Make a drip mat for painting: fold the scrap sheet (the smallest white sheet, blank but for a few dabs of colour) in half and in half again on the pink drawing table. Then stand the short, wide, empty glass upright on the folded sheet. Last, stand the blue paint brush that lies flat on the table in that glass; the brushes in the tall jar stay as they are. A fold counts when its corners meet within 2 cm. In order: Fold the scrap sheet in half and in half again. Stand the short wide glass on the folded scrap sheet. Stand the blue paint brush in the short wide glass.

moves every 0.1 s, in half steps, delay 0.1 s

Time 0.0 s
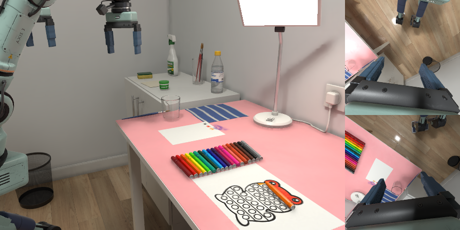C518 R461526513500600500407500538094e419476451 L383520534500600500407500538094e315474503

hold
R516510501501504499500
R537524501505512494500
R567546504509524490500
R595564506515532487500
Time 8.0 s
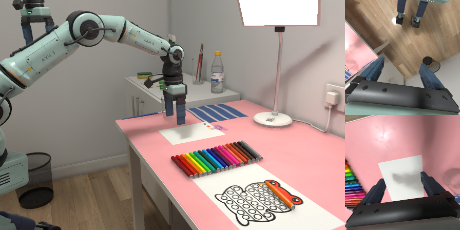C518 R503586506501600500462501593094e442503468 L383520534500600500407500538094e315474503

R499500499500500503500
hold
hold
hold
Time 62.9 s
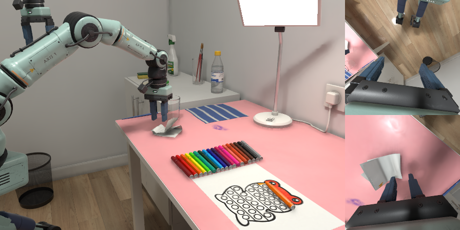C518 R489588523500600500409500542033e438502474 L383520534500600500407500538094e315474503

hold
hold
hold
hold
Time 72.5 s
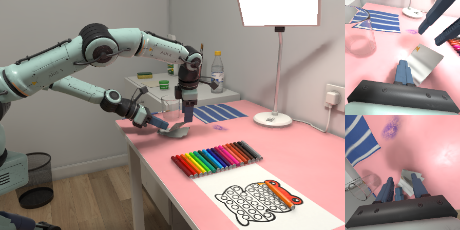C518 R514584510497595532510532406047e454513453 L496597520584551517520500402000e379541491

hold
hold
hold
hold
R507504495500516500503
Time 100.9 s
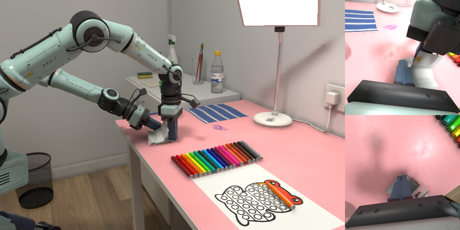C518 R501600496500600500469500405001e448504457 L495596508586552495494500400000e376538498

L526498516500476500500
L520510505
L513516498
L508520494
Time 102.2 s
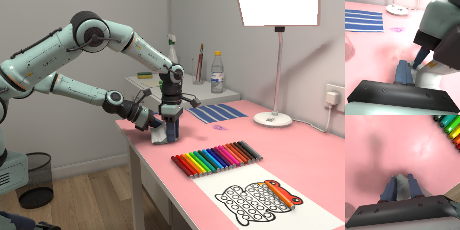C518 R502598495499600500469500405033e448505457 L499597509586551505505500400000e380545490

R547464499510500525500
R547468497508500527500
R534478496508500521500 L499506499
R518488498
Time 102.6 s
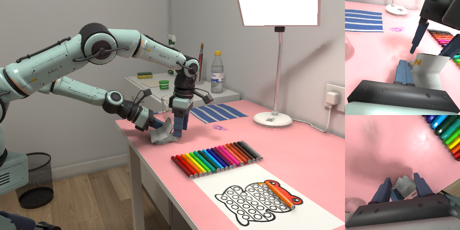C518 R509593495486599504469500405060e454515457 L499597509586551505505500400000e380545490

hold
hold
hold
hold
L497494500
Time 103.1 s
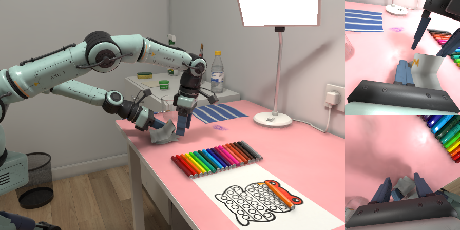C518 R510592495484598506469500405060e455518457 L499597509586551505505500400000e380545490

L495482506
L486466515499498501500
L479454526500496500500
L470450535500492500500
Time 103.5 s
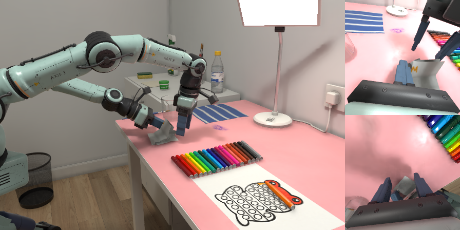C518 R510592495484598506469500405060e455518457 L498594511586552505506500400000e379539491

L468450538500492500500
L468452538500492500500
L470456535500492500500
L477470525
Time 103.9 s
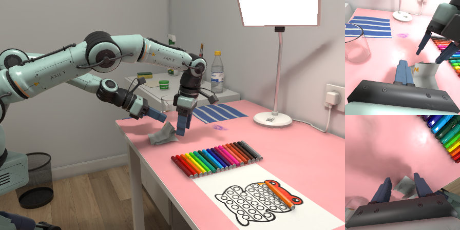C518 R510592495484598506469500405060e455518457 L493586517585551509510500401000e375528496

hold
hold
hold
hold
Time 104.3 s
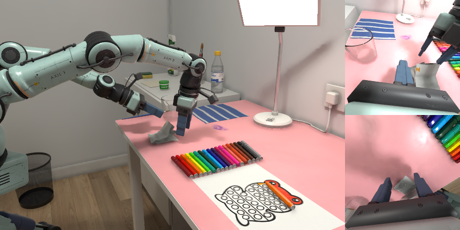C518 R510592495484598506469500405060e455518457 L491584518585551510512500401000e374525498

hold
L507516495500502500500
L514532488
L519548482500504500500
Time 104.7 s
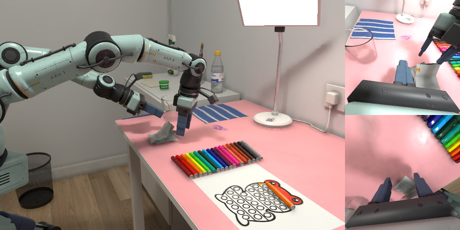C518 R510592495484598506469500405060e455518457 L492586518585551510511500401000e375527497

L522554479500506500500
L523546475500506500500
L523538472500506500500
L523526469500506500500
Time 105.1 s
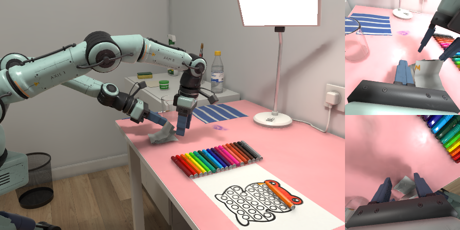C518 R510592495484598506469500405060e455518457 L496593514585552507508500400000e377535495

L523518469500506500500
L519516474
L513516480500504500500
L508516485
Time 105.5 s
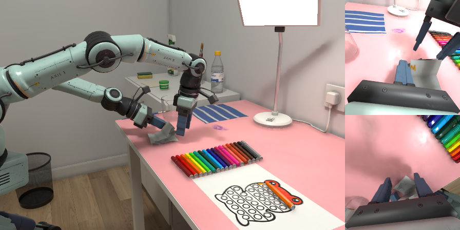C518 R510592495484598506469500405060e455518457 L499596510585552505505500400000e379542490

L505516491
hold
hold
hold
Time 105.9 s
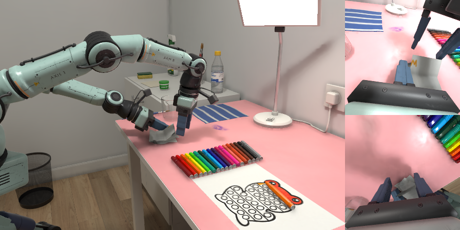C518 R510592495484598506469500405060e455518457 L499597509586551504505500400000e380545490

hold
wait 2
L492498506
R501500501499498499495 L486490512
R500500506498488496500 L474478520500498500500
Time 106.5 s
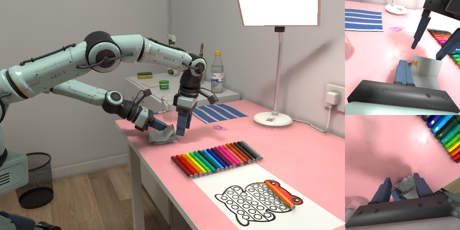C518 R510592495484599506469500405055e455518457 L498597509586552504505500400000e379543491

R501500511498476490495 L466466523
R499500516499468486500 L459458524500496500500
R499500518499462486494 L454456523
R499502518501460484500 L453456522500496500500
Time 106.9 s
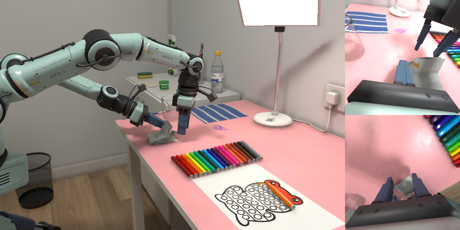C518 R510592497489599503483501401044e454516458 L493592513586551506507500400000e375531499

R501502520501460484495 L456460522
R501502520499460483500 L468470514
R501500520498460485495
R501500520498460485500
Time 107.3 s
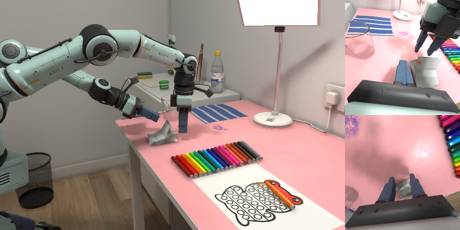C518 R510593500497600501505501400034e452513459 L487587516586551507508500400000e370524505

R501500517499462486500
R501500514499472489500
hold
hold
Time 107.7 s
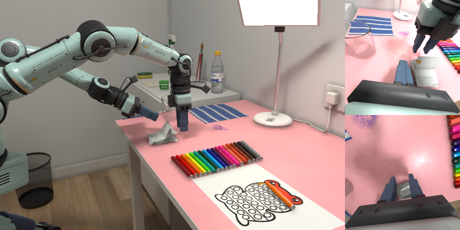C518 R510593502503600500521500402034e451510460 L487587516586551507508500400000e370524506

hold
hold
R490494508500492500500
R481490515500486500500
R472488515500484500500
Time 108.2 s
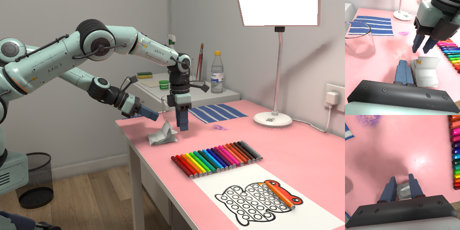C518 R509592503504600501525500403034e450510460 L487587516586551507508500400000e370524506

R468492509500488500500
R469500501
R471508496
R483516495
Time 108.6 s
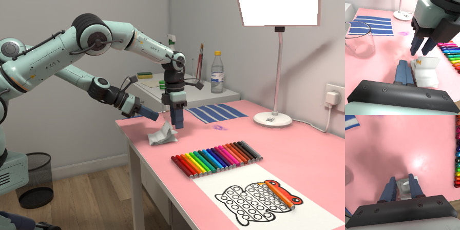C518 R504591504504600501530500405034e448506459 L487586516586551507508500400000e370524506

R491522495500498500503
R498526496
R500528494
R501526496
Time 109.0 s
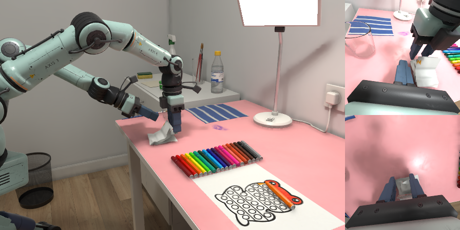C518 R503595503504600501531500405037e449506459 L487587516586551507508500400000e370524506

R500524497
R501522499
R500520500
R500518500
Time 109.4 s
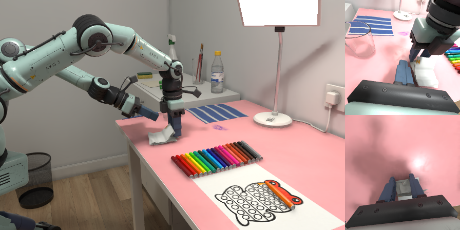C518 R503599503504600501531500405037e449508459 L487587516586551507508500400000e370524506

R500516500
R500512500
R500508500
hold
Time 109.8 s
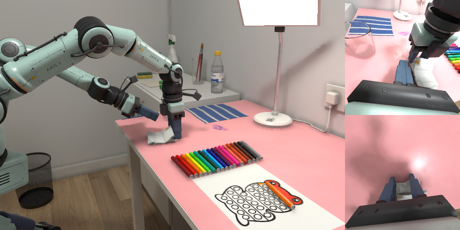C518 R503600503504600501531500405037e450508459 L487586516586551507508500400000e370524506

L500500500
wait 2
R500504497500504500505
R500504494500506500509
R501504493500508500500
R500504492500508500505
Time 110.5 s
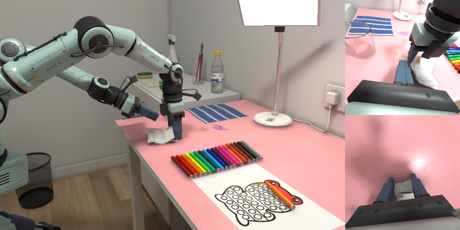C518 R503600503504600501529500404046e450508459 L487586516586551507508500400000e370523506

R501504490500508500500
R501504490500508500505
R501504490500508500500
R500504492500508500500
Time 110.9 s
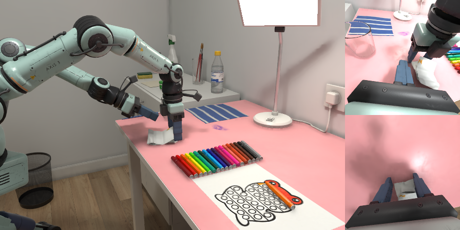C518 R503600501504600501525500403055e450508459 L487586516586551507508500400000e370523506

hold
hold
hold
hold
L501494482
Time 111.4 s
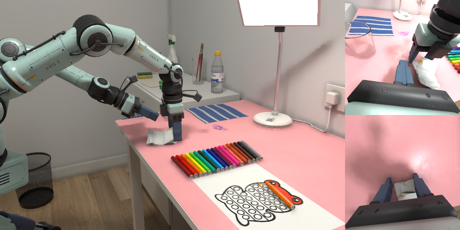C518 R503600501504600500523499403055e449507458 L487586516586551507508500400000e370523506

L498486463500502500500
L497480443500504500500
L496480436500506500500
R500504500 L497490435e503474476
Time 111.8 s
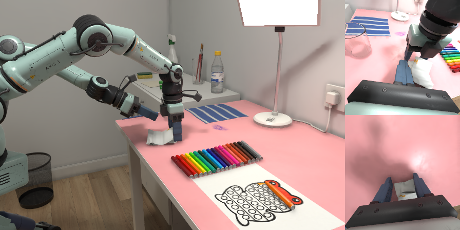C518 R503600501504600500523499403055e449507458 L487584509586551505506500400000e369520504

L497500438e505484477
L498514446
L495526458
L496532472
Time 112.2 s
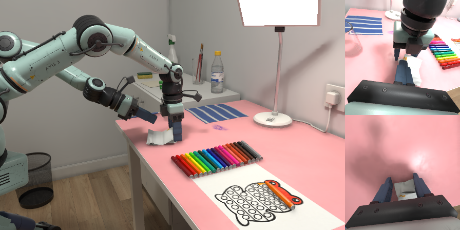C518 R503600501504600500522499403055e449507458 L486585501586551504505500400000e370519501

L497536486
L497536497
L496536502
L496536504
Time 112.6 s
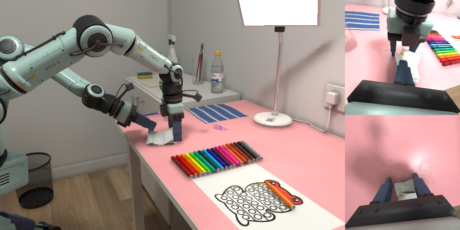C518 R503600501504600500522499403055e449507458 L485591499586551504505500400000e371523503

L494534503
L496530502
L497524503
L499520501
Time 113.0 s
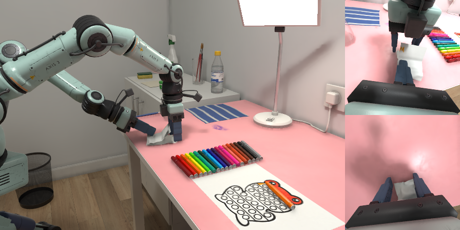C518 R503600501504600500522499403055e449507458 L485595499586551504505500400000e371526505

L499520501
hold
hold
hold
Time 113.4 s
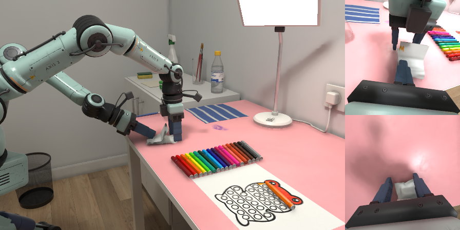C518 R503600501504600500522499403055e449507458 L484597500586551504505500400000e371528506

hold
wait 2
R500498500
R503492500501500501519
R513484498
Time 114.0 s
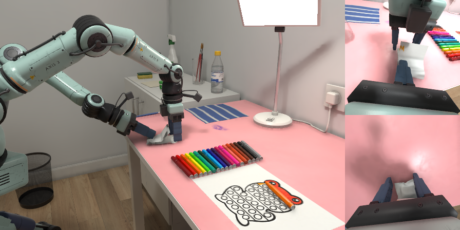C518 R503600500504600500522499403073e449507458 L485597500586551504505500400000e371528506

R525478496501500501521
R532478494
R535480494
R527486495
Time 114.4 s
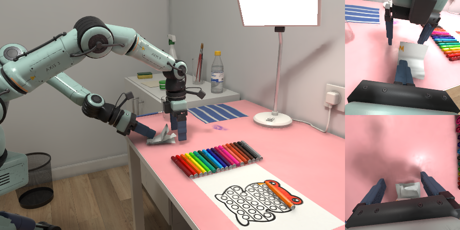C518 R508597500503600501522500403094e450509458 L485597500586551504505500400000e371528506

hold
hold
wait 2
L497492497
L496478496
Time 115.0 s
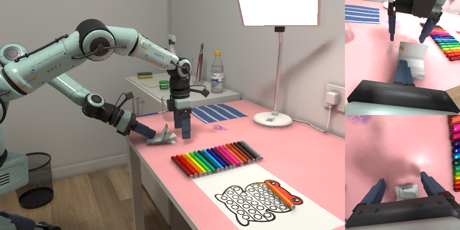C518 R510596499503600501522500403094e451510458 L485597500586551504505500400000e371528506

L500464492
L506456487
L516460477
L526466472
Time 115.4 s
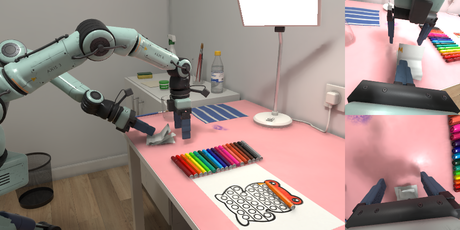C518 R510596499503600501522500403094e451510458 L485592498586551504505500400000e371523504

L534480469
L537492474
L535510483
L529520492
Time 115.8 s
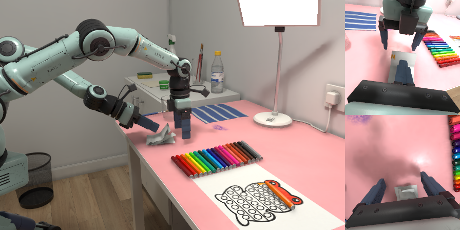C518 R510596499503600501522500403094e451510458 L489589494586551504505500400000e374523496

L524528498
L518530501
L513530501
L510528501
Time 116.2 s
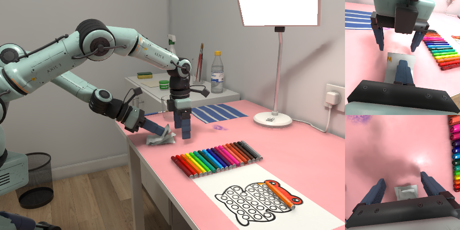C518 R510596499503600501522500403094e451510458 L493593493586551504505500400000e377529493

L506524503
L503522500
hold
L500510500
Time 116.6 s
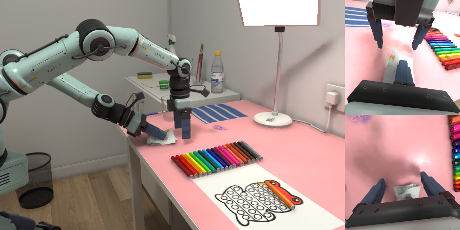C518 R509596499503600501522500403094e451510458 L494597493586551504505500400000e377532493

hold
hold
hold
hold
L494490500
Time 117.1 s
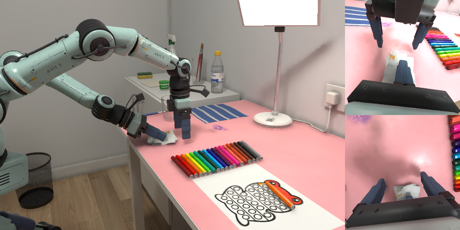C518 R509596499503600501522500403094e451510458 L494597493586551504505500400000e377533493

R501498499500502500487 L490476499
R501484496 L485460502
R500466492499504501484 L483448506
R499452486 L482442519
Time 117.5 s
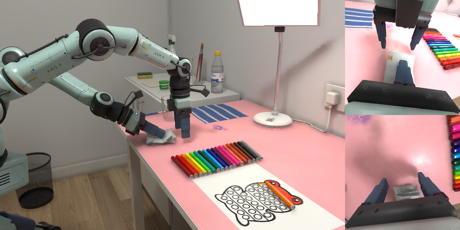C518 R510594499503600501522500402066e451509458 L492593494586551504505500400000e376527494

R498444485499504504483 L485438537
R494442483499504504500 L489446563500502500500
R486444482499504504481 L495460585
R472452480500504503500 L500476603
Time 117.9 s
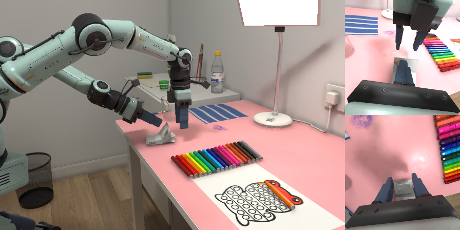C518 R509585496501600500519500402030e449505456 L491584501586551504505500400000e373521497

R456464476500504503483 L505488613500504500500
R444476476 L508496619
R437484475499502501487 L509500617500504500500
R432490476500500500500 L510500607500504500500
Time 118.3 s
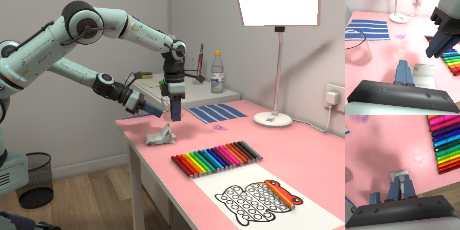C518 R501580493500600500518500402000e444496452 L492583519586551502503500400000e373527501

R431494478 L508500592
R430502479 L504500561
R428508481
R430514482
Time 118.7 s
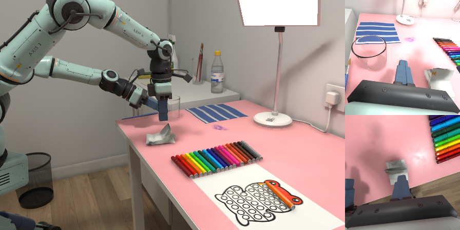C518 R491580489501600500518500402000e437488448 L493583531586552501501500400000e374538502

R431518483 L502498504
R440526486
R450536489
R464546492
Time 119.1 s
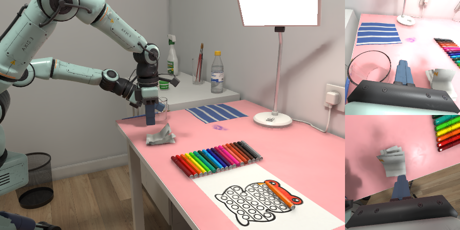C518 R481584487501600500518500402000e433484447 L493583531586551501502500400000e375538502

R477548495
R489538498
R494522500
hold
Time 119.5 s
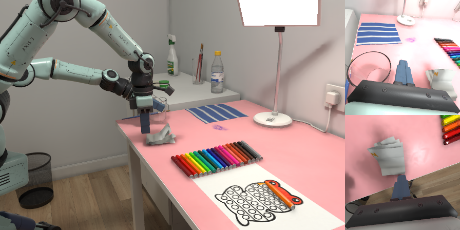C518 R478590487500600500518500402000e434485447 L493583531586551501502500400000e375538502

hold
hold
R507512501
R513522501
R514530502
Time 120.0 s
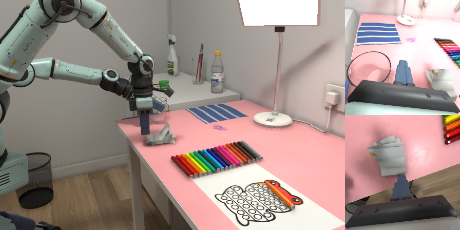C518 R478591487500600500518500402000e435486448 L493583531586551501502500400000e375538502

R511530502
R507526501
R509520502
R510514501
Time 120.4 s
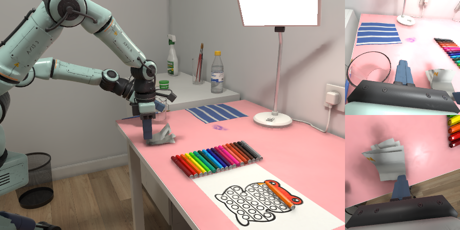C518 R480596487500600500518500402000e438488449 L493583531586551501502500400000e375538502

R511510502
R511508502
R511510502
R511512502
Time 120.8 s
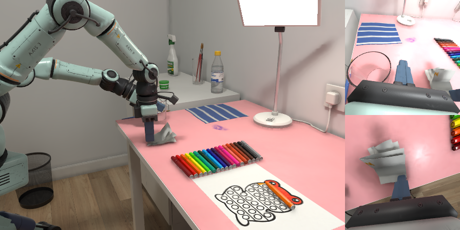C518 R482597487500600500518500402000e439490449 L493583531586551501502500400000e375538502

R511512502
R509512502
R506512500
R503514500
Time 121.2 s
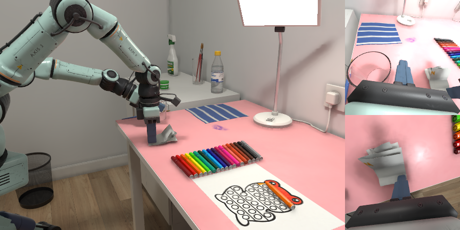C518 R483599488500600500518500402000e440492450 L493583531586551501502500400000e375538502

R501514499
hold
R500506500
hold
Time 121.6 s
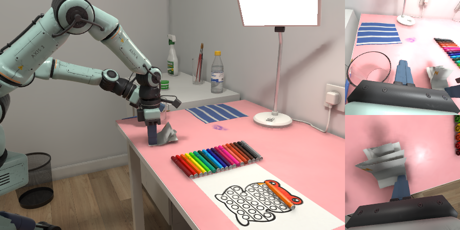C518 R484600488500600500518500402000e441492450 L493583531586551501502500400000e375538502

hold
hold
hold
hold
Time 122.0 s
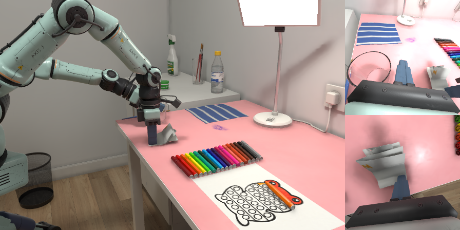C518 R484600488501600500518500402000e441492450 L493583531586551501502500400000e375538502

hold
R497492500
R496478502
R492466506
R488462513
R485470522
